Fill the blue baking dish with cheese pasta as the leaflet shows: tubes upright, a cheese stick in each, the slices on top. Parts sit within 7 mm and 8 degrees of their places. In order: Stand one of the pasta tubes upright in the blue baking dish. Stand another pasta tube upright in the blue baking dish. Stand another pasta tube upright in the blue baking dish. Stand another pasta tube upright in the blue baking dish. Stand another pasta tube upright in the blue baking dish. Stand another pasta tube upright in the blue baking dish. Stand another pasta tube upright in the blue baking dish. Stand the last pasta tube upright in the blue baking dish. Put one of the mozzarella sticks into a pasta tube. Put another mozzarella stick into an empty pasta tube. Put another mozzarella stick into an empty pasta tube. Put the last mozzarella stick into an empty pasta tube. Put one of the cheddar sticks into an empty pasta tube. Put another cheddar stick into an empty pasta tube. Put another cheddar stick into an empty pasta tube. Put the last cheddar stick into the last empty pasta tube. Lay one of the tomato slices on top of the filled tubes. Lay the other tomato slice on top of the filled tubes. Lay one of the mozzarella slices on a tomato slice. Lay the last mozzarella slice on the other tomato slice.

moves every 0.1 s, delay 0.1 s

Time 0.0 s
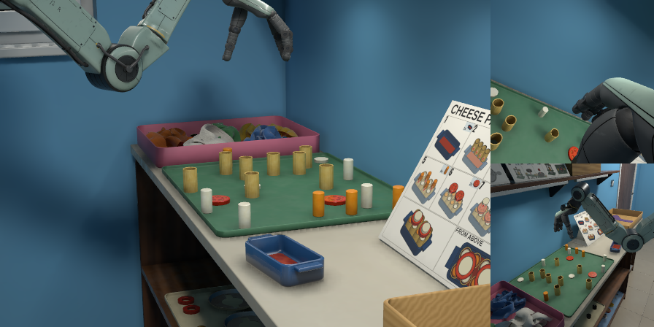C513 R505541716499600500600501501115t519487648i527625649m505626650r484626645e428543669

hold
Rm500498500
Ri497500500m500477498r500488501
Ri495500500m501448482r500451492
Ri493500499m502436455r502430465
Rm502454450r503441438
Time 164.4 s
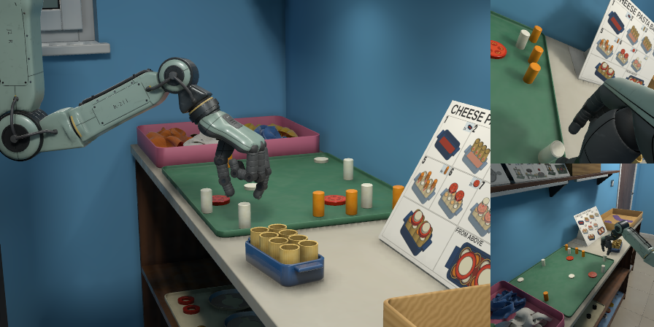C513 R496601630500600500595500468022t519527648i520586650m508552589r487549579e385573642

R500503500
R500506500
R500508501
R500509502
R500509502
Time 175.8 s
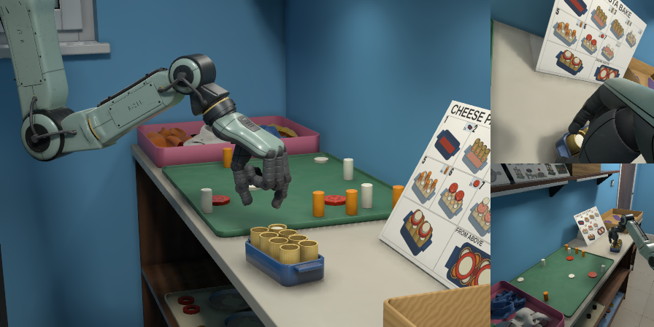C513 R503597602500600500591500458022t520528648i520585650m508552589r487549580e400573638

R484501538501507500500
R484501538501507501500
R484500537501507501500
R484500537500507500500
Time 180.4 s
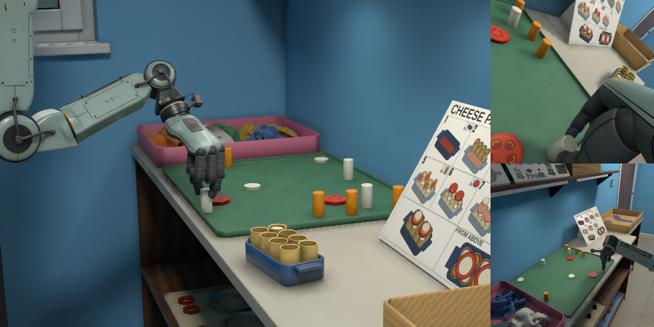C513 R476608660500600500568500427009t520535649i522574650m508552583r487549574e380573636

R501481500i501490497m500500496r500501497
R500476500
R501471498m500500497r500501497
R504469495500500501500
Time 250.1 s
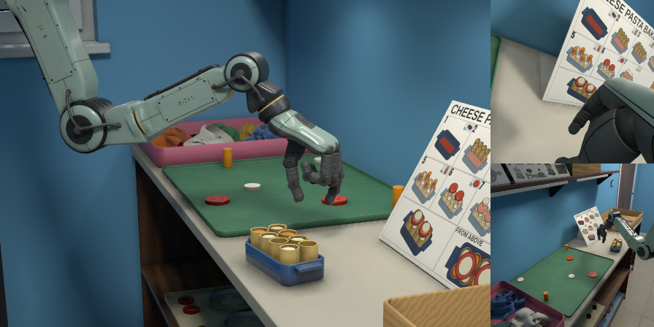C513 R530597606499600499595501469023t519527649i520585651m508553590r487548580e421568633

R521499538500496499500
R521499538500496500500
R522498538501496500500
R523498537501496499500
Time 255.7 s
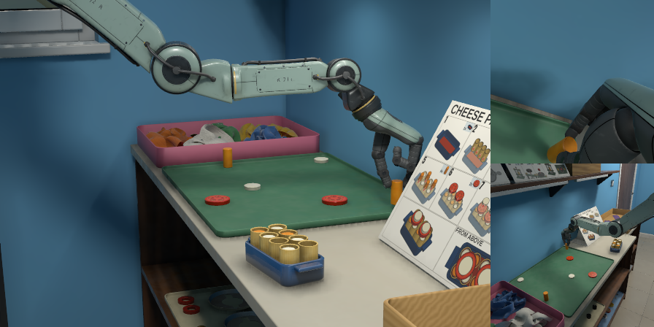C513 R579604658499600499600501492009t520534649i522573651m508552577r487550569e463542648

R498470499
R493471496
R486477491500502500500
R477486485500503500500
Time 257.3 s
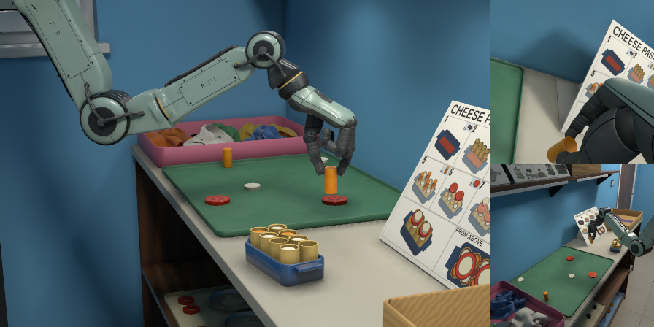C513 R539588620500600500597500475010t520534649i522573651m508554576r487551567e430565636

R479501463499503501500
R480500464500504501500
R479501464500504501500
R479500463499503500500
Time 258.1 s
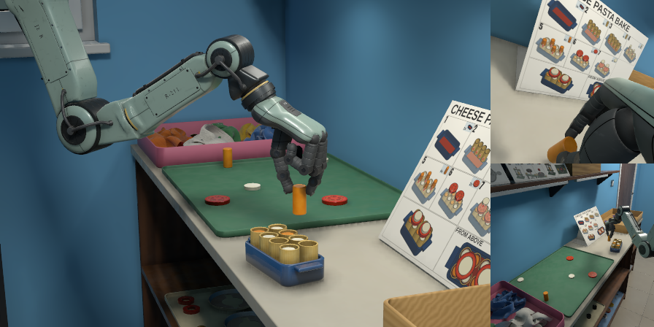C513 R521588587499600500593501464010t520534649i522573651m508554576r487551567e421567627

R483500468499503501500
R485500471500503500500
R486500476500502500500
R490502482499502501500
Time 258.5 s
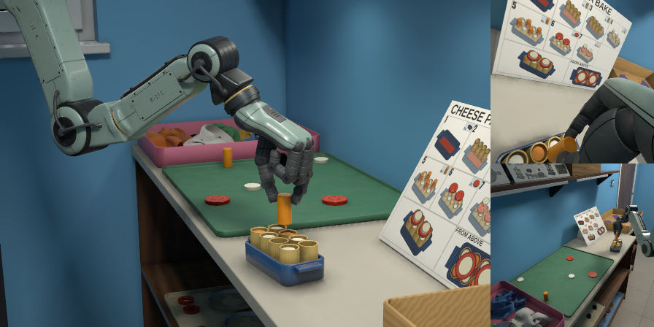C513 R514588573499600500592501460010t520534649i522573651m508554576r487551567e419567623

R494505488t503511497r500501500
R497508493
R499509497
R499507500
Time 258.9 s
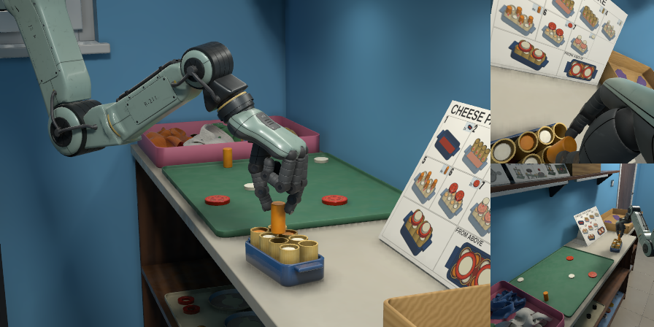C513 R511591568498600499591502459010t521534649i522573651m508554576r487552567e418567622

R500503500
hold
hold
hold
R499500500499500499500
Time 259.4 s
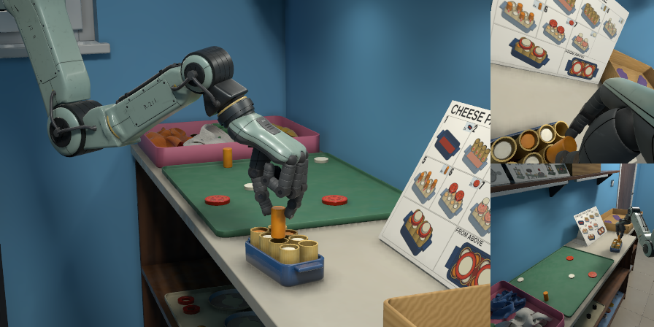C513 R511592568498600499591502459010t521534648i522573651m508554576r487552567e418567622

hold
R499501500499500499500
R500501500499500499500t500511498i501488496
R500501500499500499500
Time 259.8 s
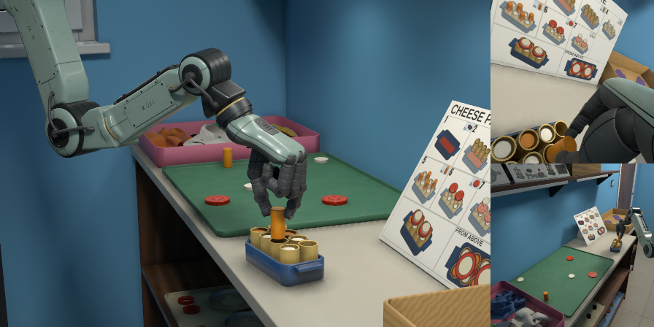C513 R511593568499600498591500459010t521534648i521573651m508554576r487552567e417568623

hold
hold
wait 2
R501500500501500501500
R501501500501500502500
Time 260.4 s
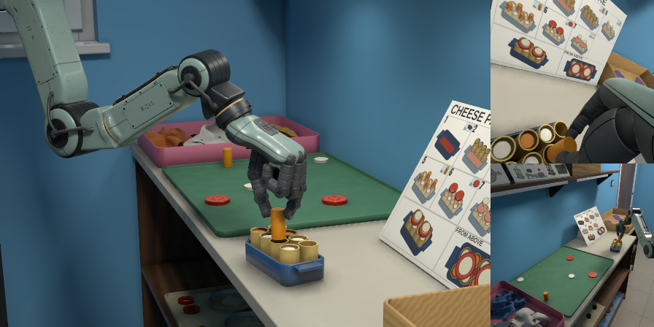C513 R511593567500600497591499459010t521534649i521572651m508554576r487552567e416568623

R501501499501500502500
hold
R501501500501500501500
R500502500
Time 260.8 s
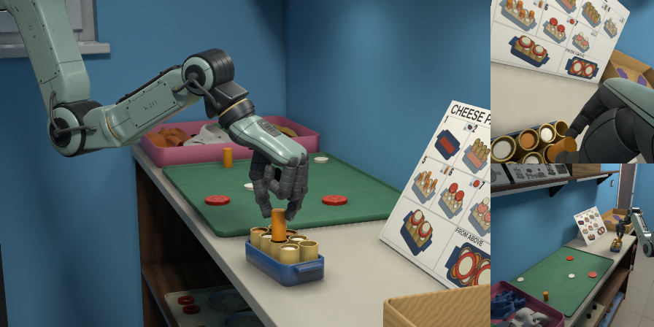C513 R512593567497600499591502459010t521534649i521572651m508554576r487552567e418567622

R500502500
R500502500
R500502500
R500503500
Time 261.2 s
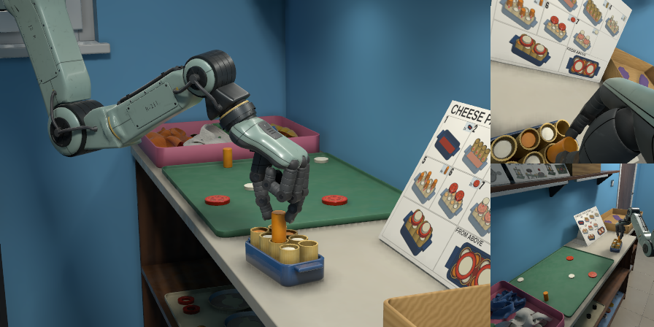C513 R512594567497600499591503459010t521534649i521572651m508554576r487552567e418567622

R500504500
R500505499
R500505499
R500505500
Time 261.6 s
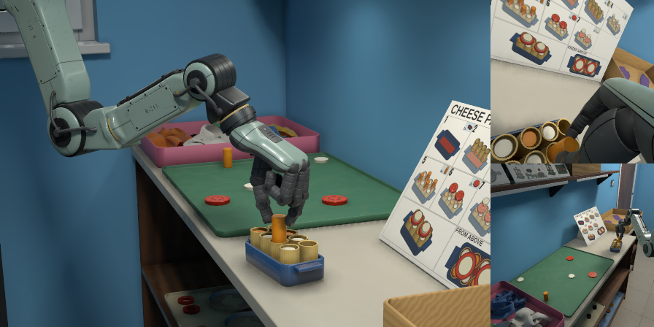C513 R512596567497600499591503459010t521534649i521572651m508554576r487552567e418567622

R500505501
R500504501
R500504500
R500505500
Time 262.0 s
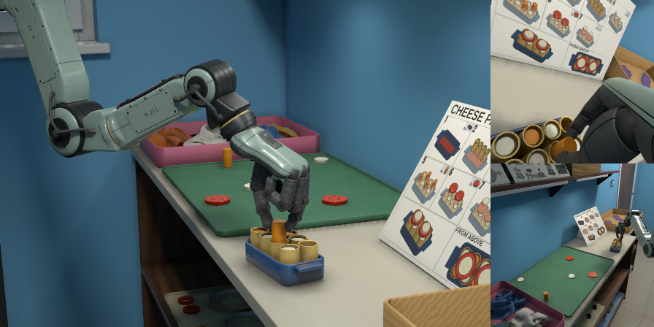C513 R512598567497600499591503459010t521534649i521572651m508554576r487552567e417568623

R500506500
R500505500
R500505500t500512497
R500504500
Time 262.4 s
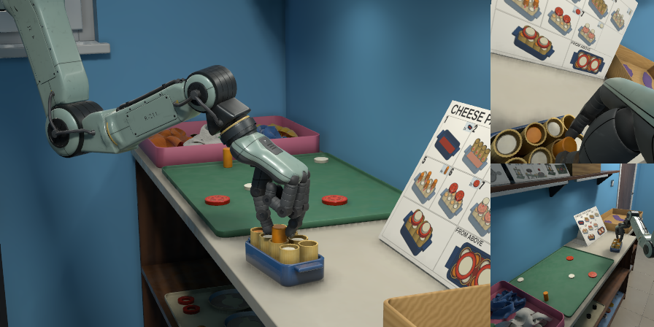C513 R512601567497600499591503459010t521534649i521572651m508554576r487552567e416568623

R499502501
R499501501
R500501500
R500501500
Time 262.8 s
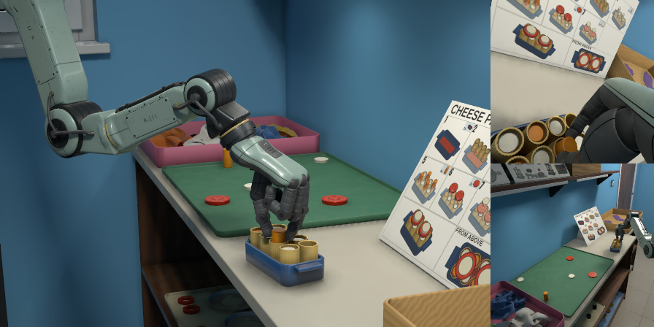C513 R512602567497600499591503459010t520534649i521573651m508554576r487552567e416568623

hold
hold
hold
Rt500506499i501494499
Rt501500500i500499500
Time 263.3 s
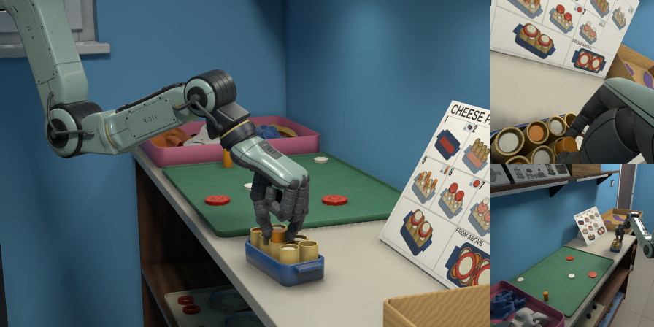C513 R512602567497600499591503459010t520534649i521573651m508554576r487552567e416568623

Rt500499500i500501500
Rt500499500
Rt500499500i500501500
hold
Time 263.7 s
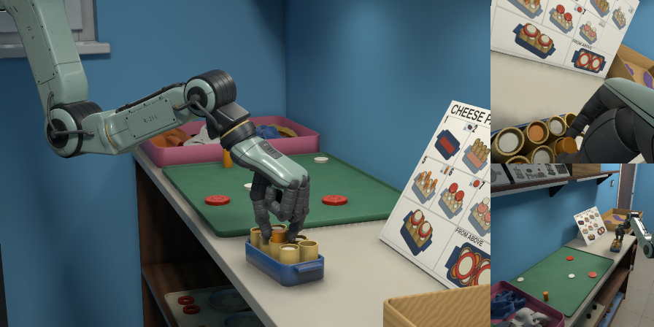C513 R512602567497600499591503459013t520532649i521574651m508554576r487552567e416568623

Rt500495499i499505499m500500501r500500501
Rt500493500i499510499m500501504r500498505
Rm500498508r500499506
Rt499498500m500496507r500499506
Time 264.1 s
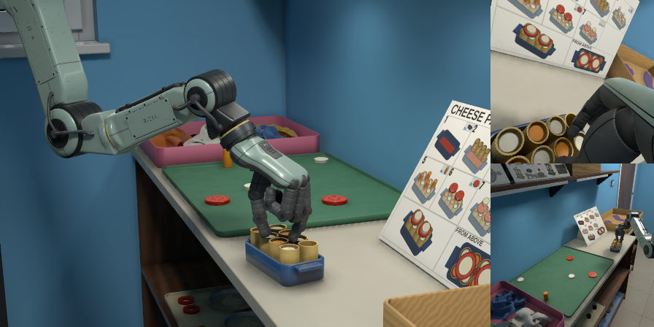C513 R512602567497600499591503459022t520527649i520581650m508555579r487551570e416568623

Rt500501500m499499507r500499506
Rt500502500m499500506r500498505
Rr500498505
hold
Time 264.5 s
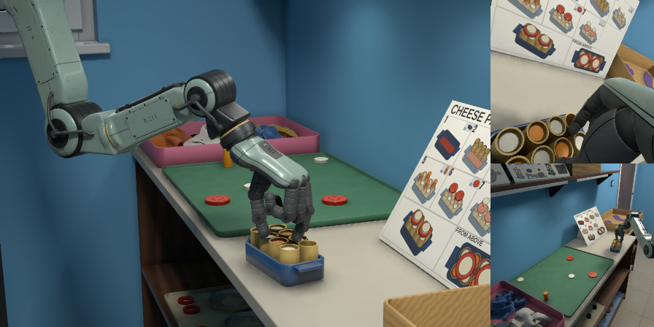C513 R512602567497600499591503459023t520527649i520585650m508552588r487549578e416568623

hold
R500495500
R499490501
R499488506
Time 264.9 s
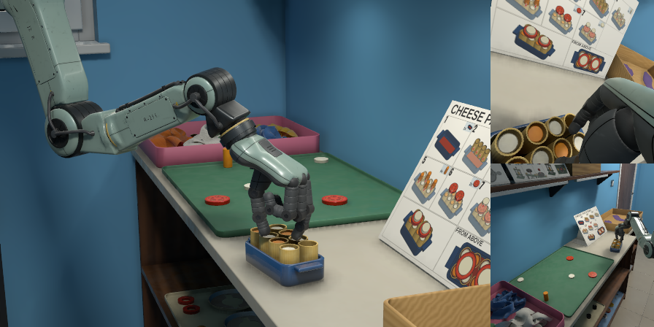C513 R512601567497600499591503459022t520527649i520585650m508552589r487548580e416568623

R499490514500499500500
R498494525500497500500
R496498534500495500500
R496500540500494500500
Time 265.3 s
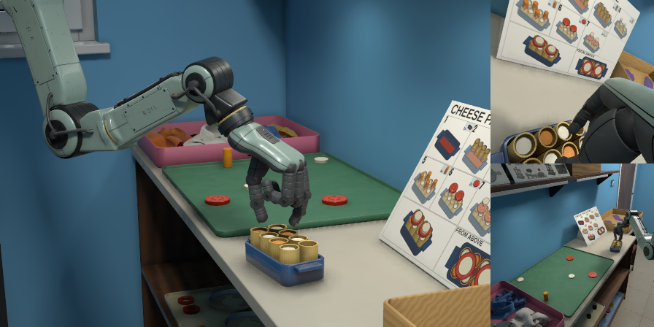C513 R511597575497600499592502462022t520527649i520585650m508552589r487548580e415569626

R496500542501495500500
R496500542501495500500
R495499542501494500500
R495500542501494500500
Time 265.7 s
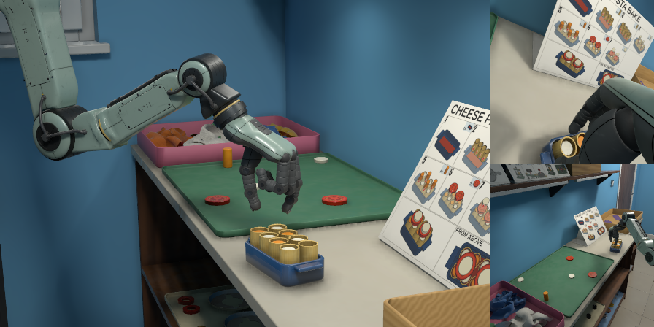C513 R508597594497600498595502470022t520527649i520585650m508552589r487548580e408571633

R495501542501495500500
R495501543501495500500
R495500543501495500500
R495500542501494500500
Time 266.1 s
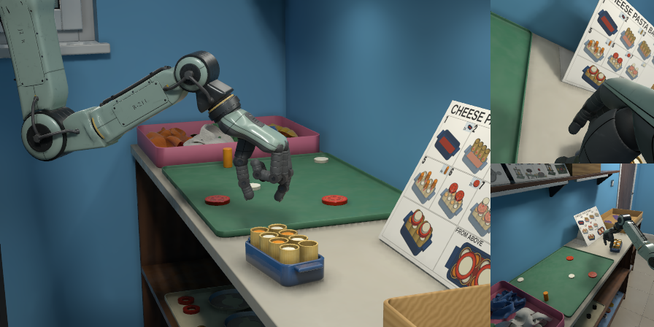C513 R506597613498600498597502478022t520527649i520585650m508552589r487548580e400573639

R495500542501494500500
R496500543501495500500
R496500543501495500500
R496501542501494500500
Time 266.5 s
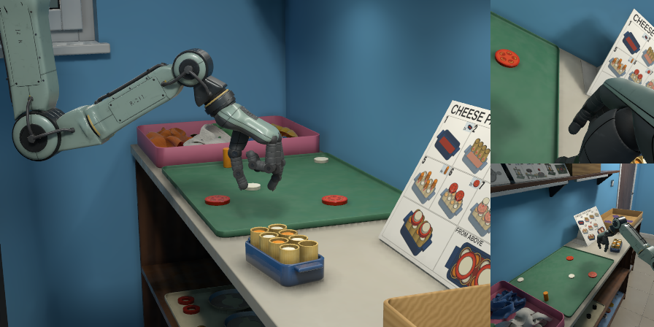C513 R503597633498600498599502486022t520527649i520585650m508552589r487548580e395573641

R496500542501494500500
R495500542501494500500
R495501541501494500500
R496502542501495500500
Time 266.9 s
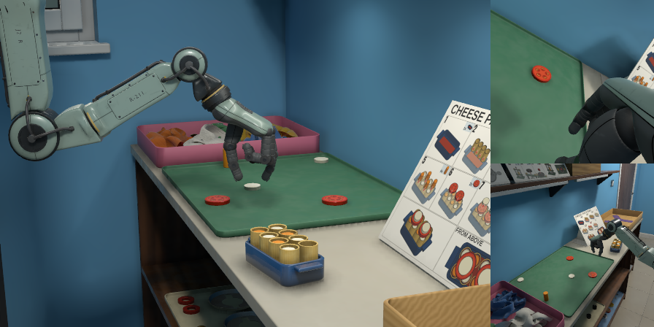C513 R500597651498600498600502495022t520527649i520585650m508552589r487548580e392573642

R497501543501495500500
R497500543501494500500
R497500542501494500500
R496500543501495500500
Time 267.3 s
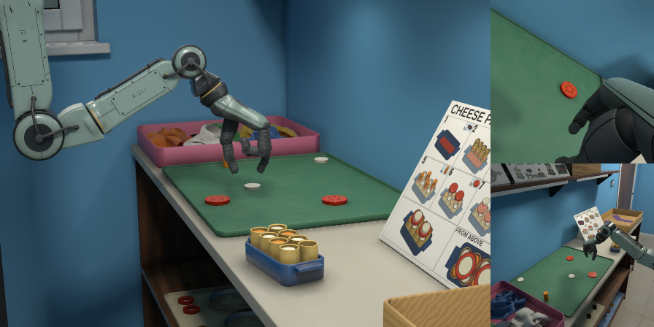C513 R498598671498600498600502503022t520527649i520585650m508552589r487548580e392573643

R494500543501495500500
R494500542501494500500
R495499541501494500500
R495499541501495500500
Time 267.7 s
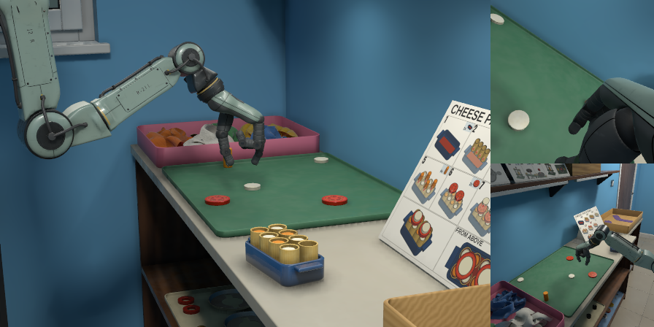C513 R496598690499600498599501511022t520527649i520585650m508552589r487548580e395573645

R495500542501495500500
R495500543501494500500
R495501544501494500500
R496500543501494500500
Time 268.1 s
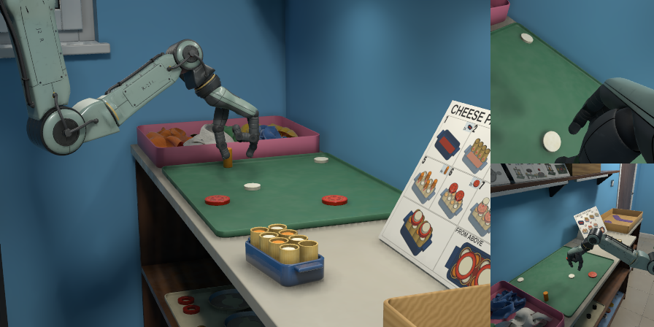C513 R493598709499600498598501520022t520527649i520585650m508552589r487548580e400572649

R495500542501495500500
R494501541501495500500
R494501542501494500500
R494499542501494500500
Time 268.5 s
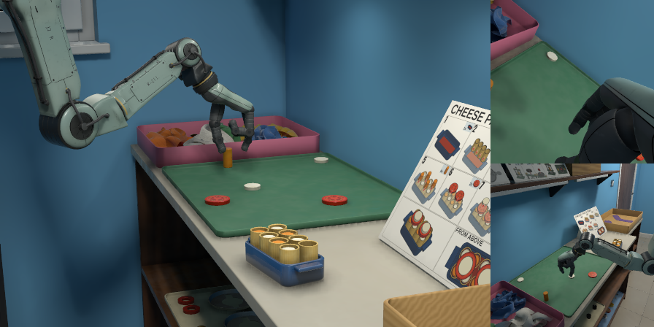C513 R490598728500600499596501528022t520527649i520585650m508552589r487548580e405571657

R495498542501495500500
R496499542501495500500
R496500542501494500500
R497500538501495500500
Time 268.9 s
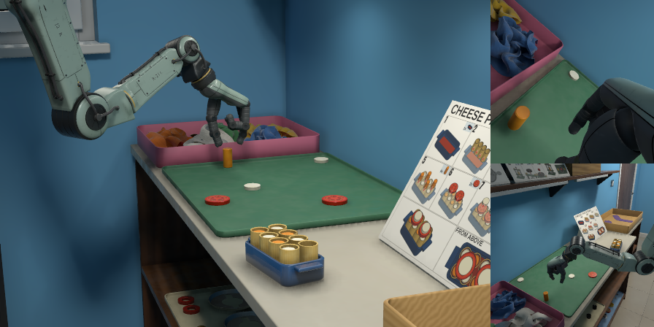C513 R487598747500600499593501536022t520527649i520585650m508552589r487548580e409568667

R497499535501496500500
R497499531501496500500
R497501525500496500500
R498504518
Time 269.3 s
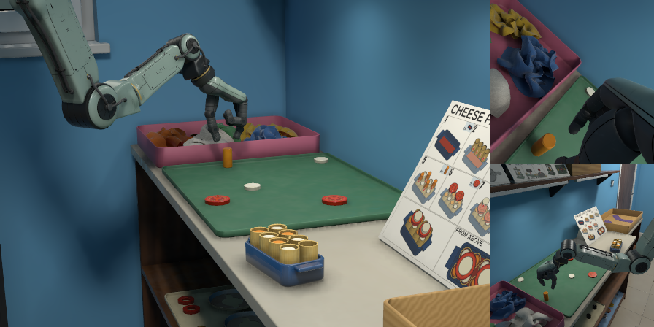C513 R485598762499600499591501542022t520527649i520585650m508552589r487548580e413564676

R499506511501499500500
R500508504
R501508501
hold
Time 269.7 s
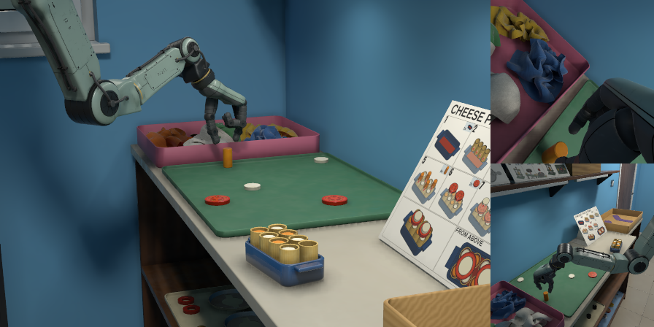C513 R485601766499600499590501543022t520527649i520585650m508552589r487548580e414563679

hold
R500500500
hold
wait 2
R500505499
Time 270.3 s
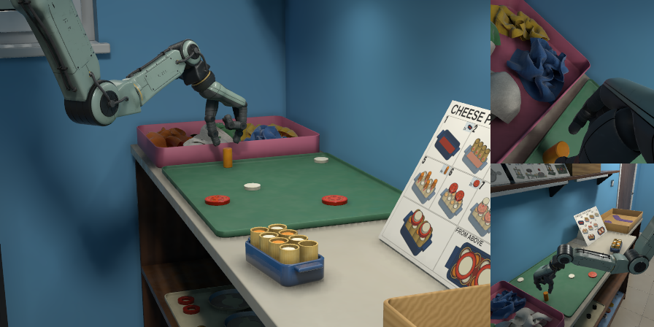C513 R485602766499600499590501543022t520527649i520585650m508552589r487548580e414563679

R500511499
R501513498
R501512498
R501509499
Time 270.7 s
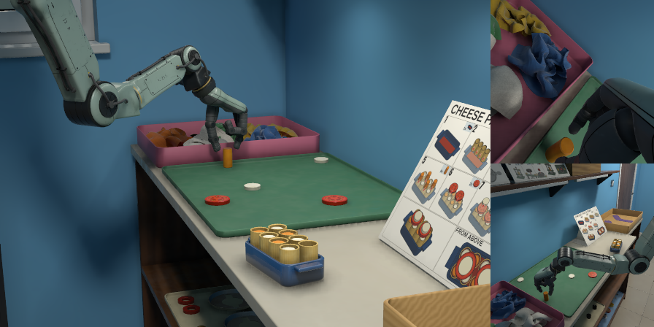C513 R485606766499600499590501543022t520527649i520585650m508552589r487548580e413564678

R501506499
hold
R500501500
hold
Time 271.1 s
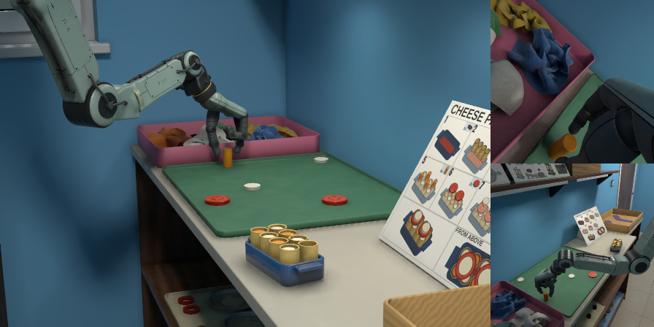C513 R486609765499600499590501543022t520527649i520585650m508552589r487548580e413564677

hold
Rt500503500i500498500
Rt500506500i500495500
Ri500495500
Rt499505500i500494500
Rt499505500i500494500
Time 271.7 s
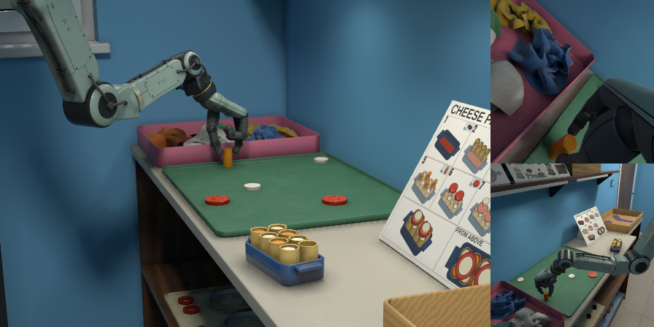C513 R486609766499600499590501543015t520533649i520581650m508552589r487548580e413564677

Rt500505500i501494500
Rt500505500i501494500
Rt500503499i500497499
Rt501506498i501493498m500500498r500501498
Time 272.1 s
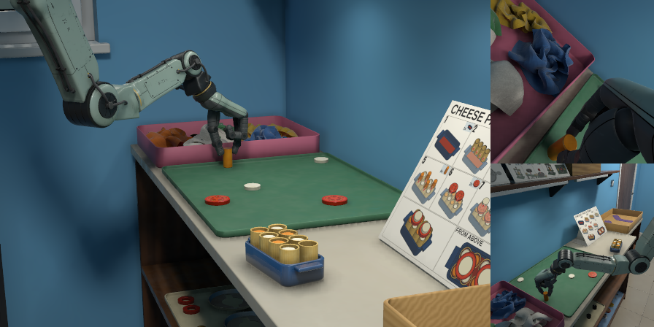C513 R486608766499600499590501543009t519536649i521577651m508552589r487548580e413564677

Rt501510497i501490497m500500496r500500496
Rt501511497
Rt501511497i501489497m500500496r500500496
Rm500500496r500500497
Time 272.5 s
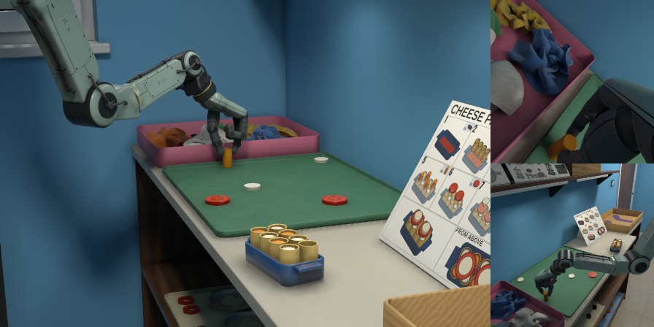C513 R486609766499600499590501543008t519537649i521576650m508552586r487548576e413564677

Ri502489497r500500497
Rm500500496r500501497
R500499500
R500494500m500500496r500501497
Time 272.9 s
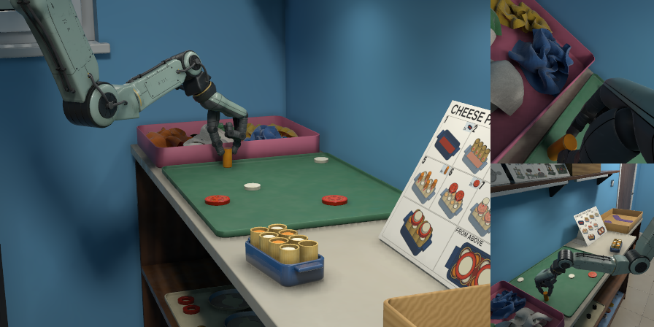C513 R486609766499600499590501543008t519537649i521576650m508553581r487549572e413564677

R501488500
R501481499m500501497r500501497
R501475499
R500471498
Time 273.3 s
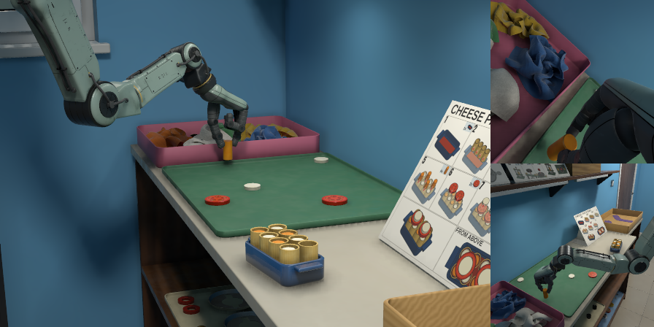C513 R486602765500600500590501543008t519537649i521576650m508553577r487550569e414564678

R500470495m500501499r500501499
R502474486500502500500
R504481476500503500500
R505490467499504501500
